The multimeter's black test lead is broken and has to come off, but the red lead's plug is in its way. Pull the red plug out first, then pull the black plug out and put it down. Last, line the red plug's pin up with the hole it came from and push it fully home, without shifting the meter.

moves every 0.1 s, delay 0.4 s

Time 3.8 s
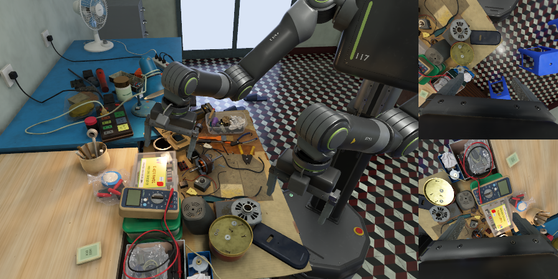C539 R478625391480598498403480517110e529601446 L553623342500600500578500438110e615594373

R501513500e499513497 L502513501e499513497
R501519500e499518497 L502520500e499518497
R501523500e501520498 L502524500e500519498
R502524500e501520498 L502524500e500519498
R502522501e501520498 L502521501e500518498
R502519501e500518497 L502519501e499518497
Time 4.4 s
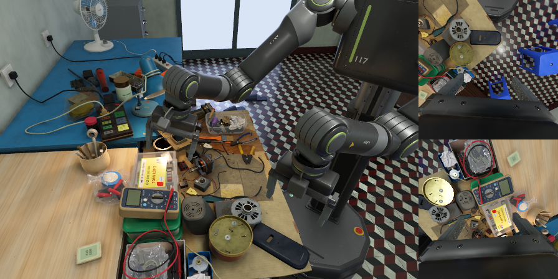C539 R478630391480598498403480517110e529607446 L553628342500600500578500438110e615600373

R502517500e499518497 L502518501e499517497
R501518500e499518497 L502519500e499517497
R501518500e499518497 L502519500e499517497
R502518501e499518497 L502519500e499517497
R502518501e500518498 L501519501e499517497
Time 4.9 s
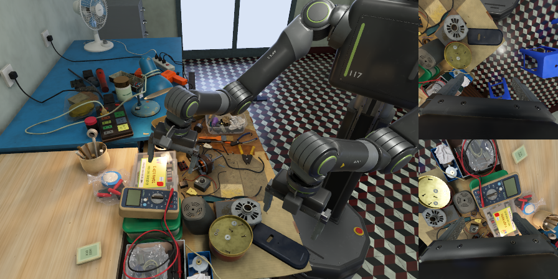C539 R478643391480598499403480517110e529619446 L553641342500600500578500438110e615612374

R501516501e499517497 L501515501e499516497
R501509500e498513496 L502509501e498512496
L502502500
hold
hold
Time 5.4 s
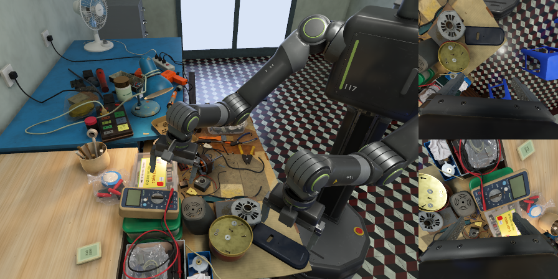C539 R478654391480598498403480517110e529629446 L553652342500600500578500438110e615623373

R502500501
hold
R501500500500499500460
R502501500500499500460
R502503500500500501460
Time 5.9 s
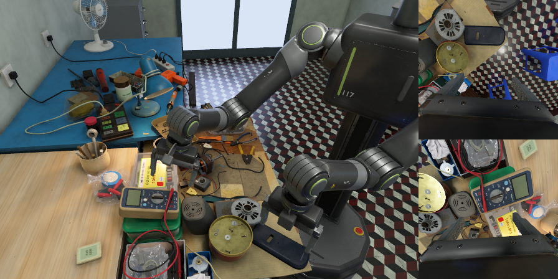C539 R478655391480598498403480517110e529631446 L553653342500600500578500438110e615624373

R502505500500500501460
R502505499500499501460
R502506499500499501460
R502506499500500501460
R502506499500500501460
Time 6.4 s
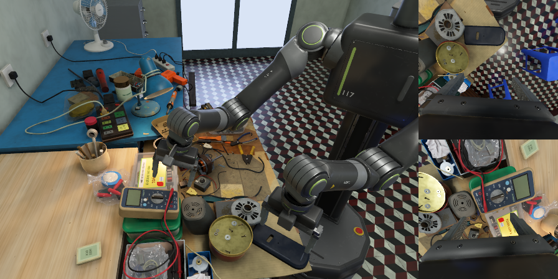C539 R478657391479598498403480516085e529632446 L553653342500600500578500438110e615624373

R502505499500499501464
R501505500
R501505500
R501504500501500501500
R501502501
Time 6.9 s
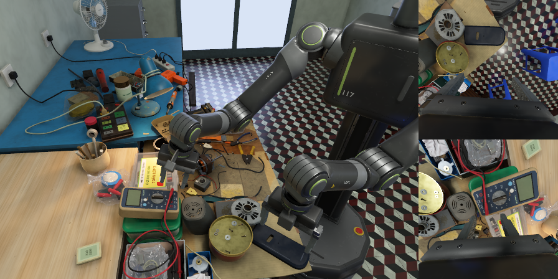C539 R478660390478597498404478515041e531634446 L553653342500600500578500438110e615624373

hold
hold
R501501500500499500492
R501504500
R501505501
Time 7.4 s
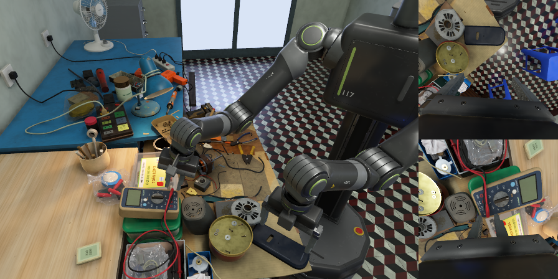C539 R478663390477597499404477515026e532635446 L553653342500600500578500438110e615624373

R500505501
R500506500
R500506499
R500505500
R500503500
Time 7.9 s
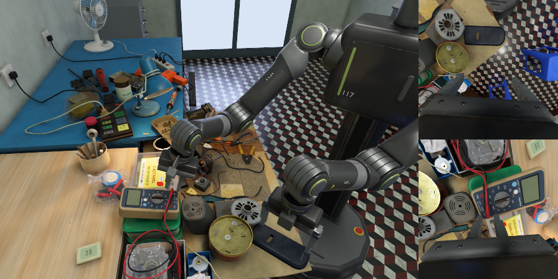C539 R478665390477597499404477514018e532635446 L553653342500600500578500438110e615624373

hold
hold
hold
R502499501499500500482
hold
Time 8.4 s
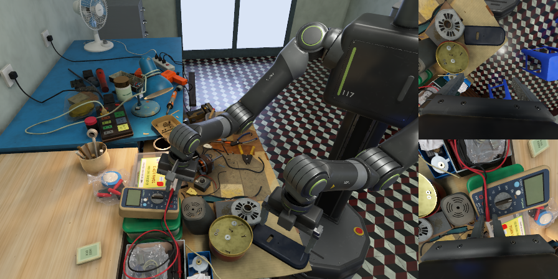C539 R477668390477597499404477514018e533636446 L553653342500600500578500438110e615624373

hold
hold
hold
hold
hold
hold
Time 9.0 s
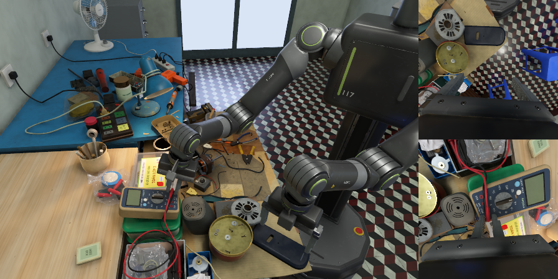C539 R477668390477597498404477514008e533636447 L553653342500600500578500438110e615624373

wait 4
R502498500
R502497500
R502496500
hold
R502496501500500501500
R502496501
R502496500
hold
R501496500
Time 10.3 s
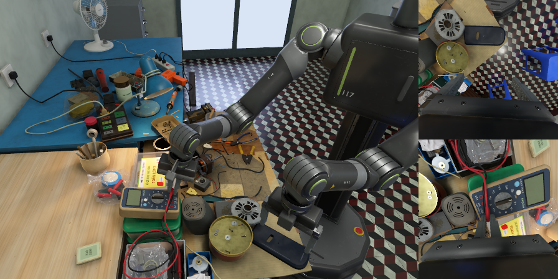C539 R477668390477597499403478514008e533636446 L553653342500600500578500438110e615624373

hold
hold
hold
hold
R501499500
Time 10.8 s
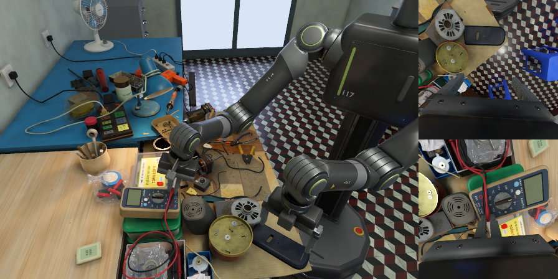C539 R477667390477597499404478514008e533636446 L553653342500600500578500438110e615624373

R501500500
R501500500
R501500500
R501501500
R501501501
R501501501
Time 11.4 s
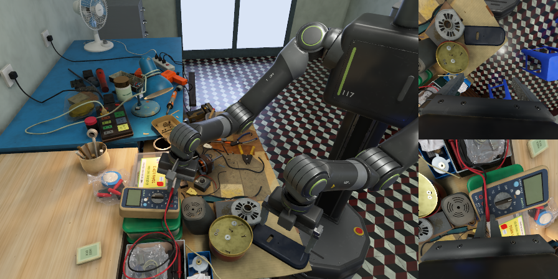C539 R477668390477597498404477514008e533636446 L553653342500600500578500438110e615624373

hold
hold
R501500500501500500514 L496499502501498502460
L490497504501497505460
L487496505502496506460
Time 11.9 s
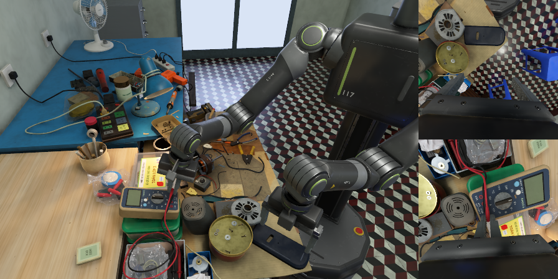C539 R477668390477597498404477514008e533636447 L553653342500600500578500438110e615624373

L487497505502495506500
L487497505502495506460
L487495506503495507460
L486494507504495507460
L485493507504495507460
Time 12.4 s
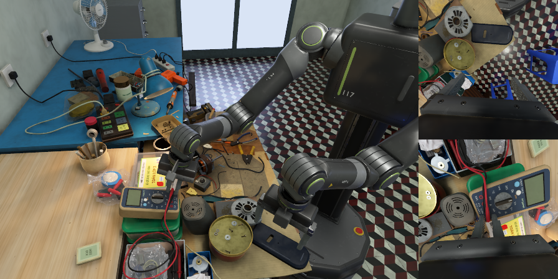C539 R477669390477597499404477514022e533636446 L548652344493600502582507443092e614623373

R502497501 L484493507504494507460
R502495500 L484493507505493507466
R503494500 L484492508505493508500
R503493500 L483490508506493508500
R502494501 L483490510507493508500
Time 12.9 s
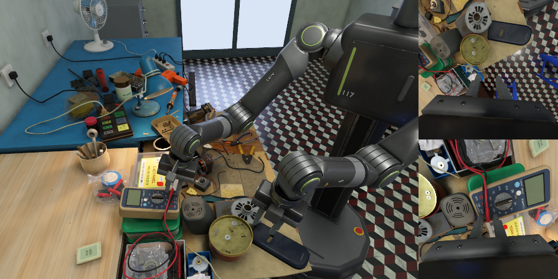C539 R477668390477597499404477514022e533636446 L539649347480598508585521453020e613621373

R502495501 L483489510507493507500
R502496501498500500500 L483488510507492507500
R502496500497500500500 L484487510508492508500
R502497500497499501500 L484487511509492507500
R502497500496499501500 L484486511509492507500
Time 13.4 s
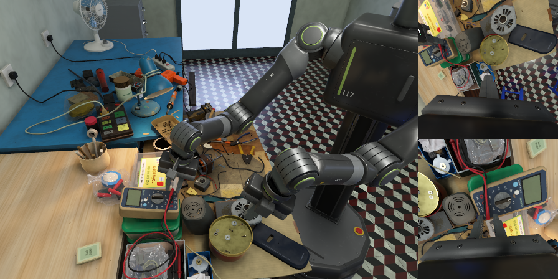C539 R478666390477597499404477514022e533636446 L528645352465593516587538468000e611618372

R502497500496499501500 L484485511510492507500
R501497500496499501500 L484485511511492507500
R502497500496499500500 L485485510511492506500
R502497500496499500500 L485484510511492506500
R502498500496499501500 L485482510512492506500
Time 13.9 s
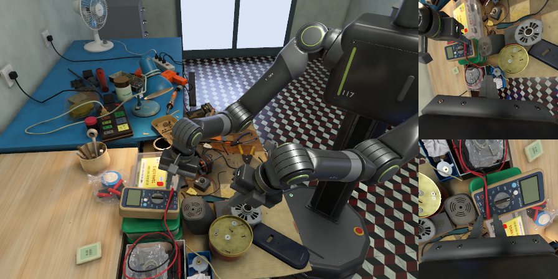C539 R478665390476597492404477514022e533637450 L518638358451584524585553490000e610615372

R502498500496499501500 L486481511512492506500
R501497500496499501500 L487481510512492505500
R501497500495499501500 L487481511513492505500
R502498500495499500500 L488482510514492505500
R502498500496499500500 L489482509514493504500
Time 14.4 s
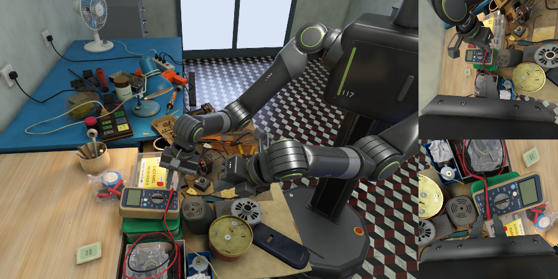C539 R478664389475595484404477514022e532638454 L509629363438571533578561516000e608612371

R501497500496499501500 L490481508514493504500
R502497501496499501500 L490481506513493504500
R502498501496499501500 L490480507513493503500
R502498500496499501500 L491480508514494503500
R502498500496499500500 L492481507514494503500
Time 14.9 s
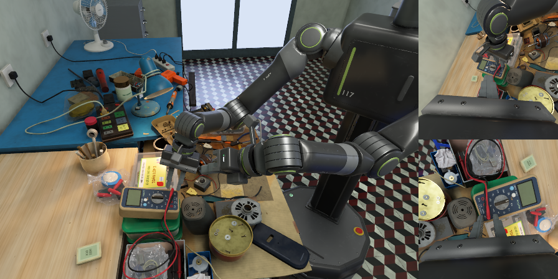C539 R478663389474594476404477514022e532639458 L501619368428557540569558542000e607610371

R501498500496499500500 L493480505514494503500
R501498499496499501500 L494481505514495502500
R501498499496499501500 L495483505513495502500
R502498500496499501500 L495483504513495502500
R502498500496499501500 L495483503513495502500
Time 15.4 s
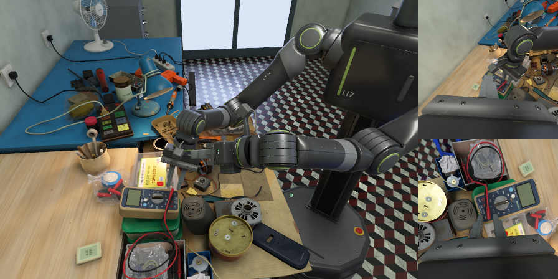C539 R478663389474591468404477514022e532640463 L495609372420542543560547565000e606606371

R501499501497499500500 L496484502512496502500
R501498500497499500500 L496484503512496501500
R501498500497500501500 L497485502511496501500
R501499500497500501500 L498486502511497501500
L499487502510497501500
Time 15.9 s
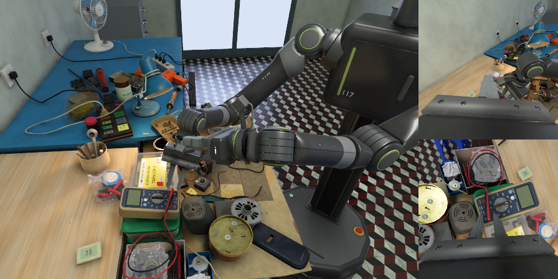C539 R478662389473588461404477514022e532641466 L491600373415529545553530580000e605604371

R502499500498499500500 L499488501509497501500
R502498500 L500492501
hold
L503499500500500500500
hold
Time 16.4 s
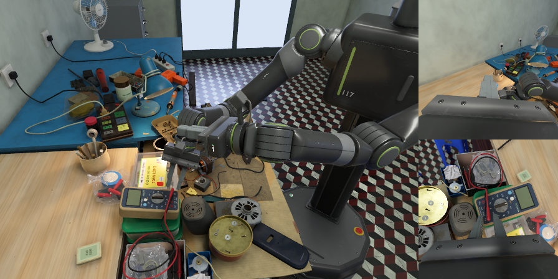C539 R478662389473586457404477514022e532641469 L488593374412519544547514587000e604602372

hold
L503500501
L503501502
Re498502497 L503503502e499501499
Re497504497 L503504501e499503499
R501498500e496504497 L503506500e499504498
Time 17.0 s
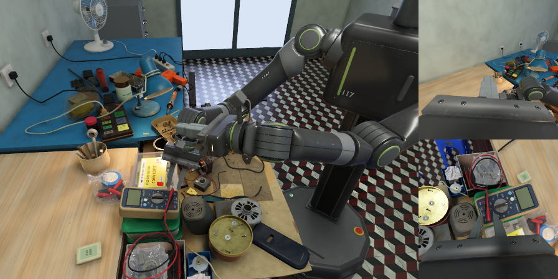C539 R478662389473586457404477514022e532641469 L488593374412518544547513588000e604602372

Re496504497 L503507500e499505499
Re495506497 L503509501e499507499
R501498501e495507497 L503510501e499508499
Re494507496 L502512501e499509499
Re494507496 L502513501e499510499
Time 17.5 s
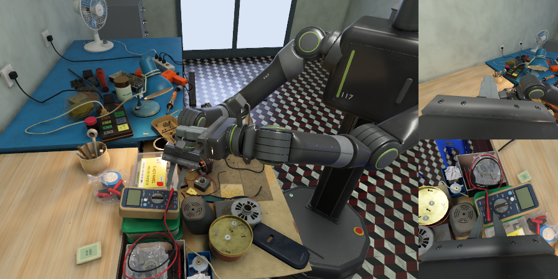C539 R478662389473586457404477514022e531643469 L488596374412518544547513588000e604606372

Re494508495 L503514501e499512499
Re493509495 L503515501e499514499
Re493509495 L503517501e499515499
Re493509495 L503518501e499515499
Re493509495 L503519501e499516499
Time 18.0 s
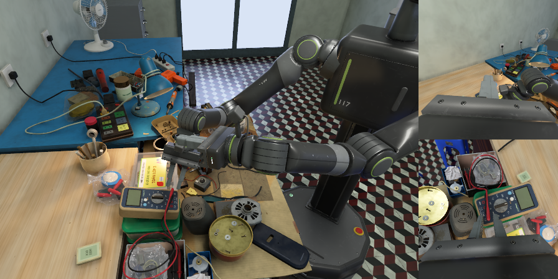C539 R478662389473586457404477514022e528648468 L488603374412518544547513588000e604613372

Re493510494 L503519501e499517499
Re492510494 L503519501e499517499
Re492510494 L503520501e499518499
Re492510493 L502521501e499518499
Re493510493 L502521500e499518499
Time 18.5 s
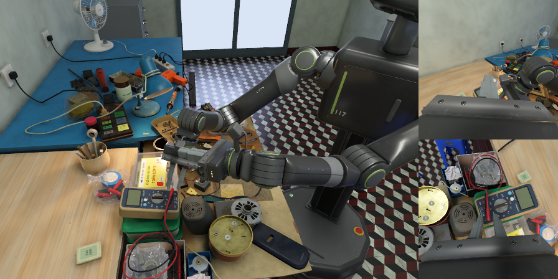C539 R478662389473586457404477514022e524653467 L488614374412518544547513588000e604624372

Re493509493 L503521500e499519499
Re493509493 L503521500e500519499
Re493509493 L503521501e499519499
Re494509492 L502521501e499519499
Re494509492 L502521501e499519499
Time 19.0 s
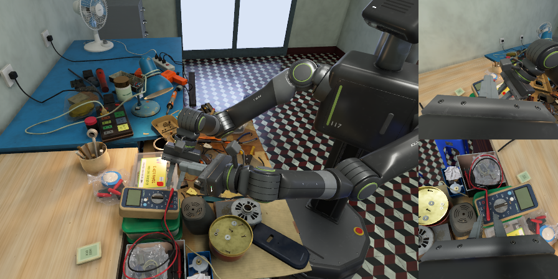C539 R478662389473586457404477514022e519659465 L488626374412518544547513588000e604636372

Re494509492 L503520501e499519499
Re495509492 L503520501e499519499
Re495509492 L502519501e499518499
Re495508491 L502518501e499517499
Re496508492 L503517501e499517499
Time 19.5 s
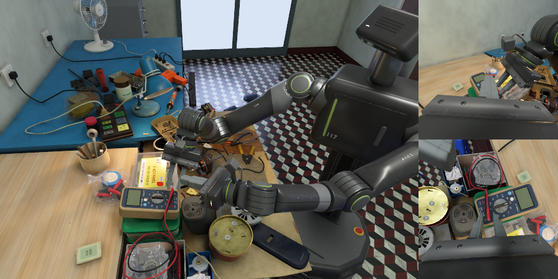C539 R478662389473586457404477514022e515664462 L488639374412518544547513588000e604649372

Re497507493 L503516500e500515499
Re497506493 L503516500e500513499
Re498506493 L502515501e499512499
Re498506493 L502513501e499511499
Re499505494 L502511501e499509499
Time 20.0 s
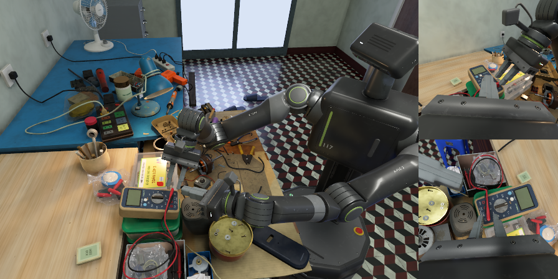C539 R478662389473586457404477514022e512668459 L488649374412518544547513588000e604660372

Re499505495 L503510501e500508499
R502500500e500504495 L503509501e500507499
Re500504496 L502507501e500505499
L502505501e499503499
L502504501
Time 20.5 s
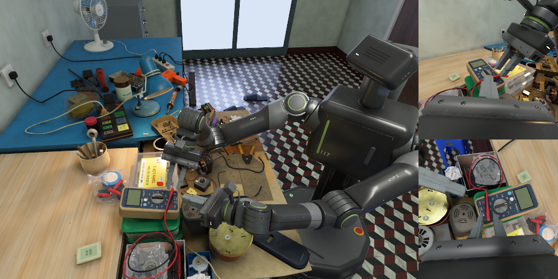C539 R478662389473586457404477514022e511670456 L488657374412518544547513588000e604667372

L502503500
hold
hold
L503499501
hold
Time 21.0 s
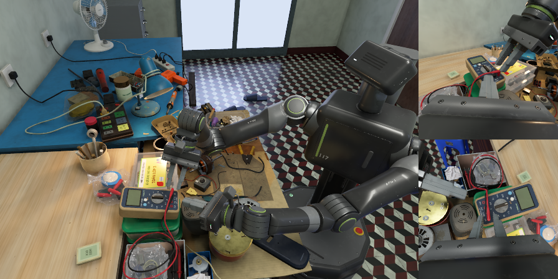C539 R478662389473586457404477514022e510671455 L488661374412518544547513588000e604670372

hold
R501500500500500500495 L501500502
R501501500 L500501503
R501501500 L499502504
R501501500 L499502504
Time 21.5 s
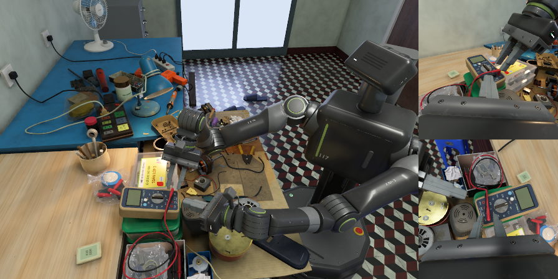C539 R478662389473586457404477514022e510671455 L488661374412518544547513588000e604670372

R500502500 L499503504
R500503500500499500500 L499503504
R500503500 L498503504501500500500
R500503500 L497504504
R500503500 L498504504
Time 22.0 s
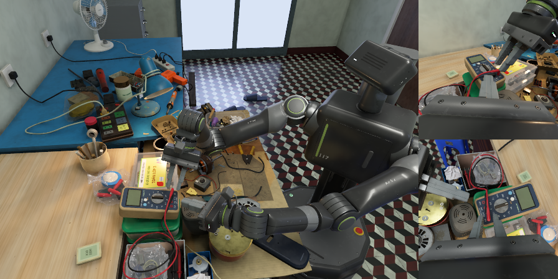C539 R478663389473586457404477514017e510672456 L486663375412518544547513588000e603669373

R501502500 L499504504
R501502500500499499500 L499504505
R500502500 L499504505
R500502500 L499504504
R500501500 L499503503
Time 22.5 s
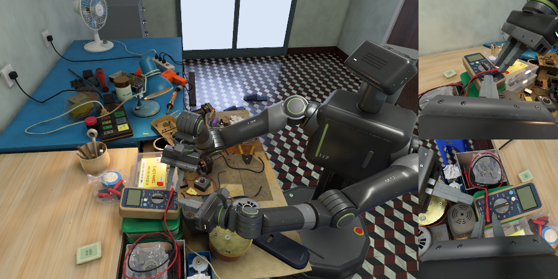C539 R477665388474586457403477513017e511673456 L484666377412518544547512588000e602666374

R501501500 L500502503
R501501501 L501502502
hold
hold
hold
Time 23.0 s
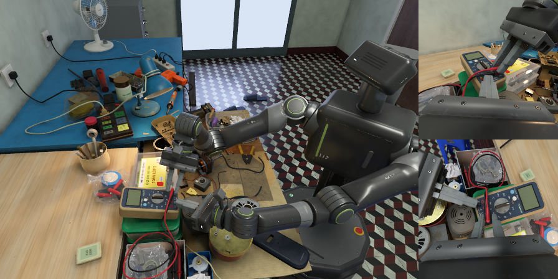C539 R477667388475586456403478512017e511673457 L481668379412518544547512588000e601662374

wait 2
L504499502
L504499503
L503499504
hold
L504499502
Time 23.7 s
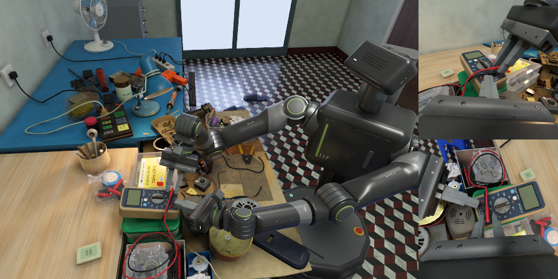C539 R477667388475586456403478512017e511674457 L481669379412518544547512588000e600661375

L504499501
R502499500 L504500501
hold
L504499501
hold
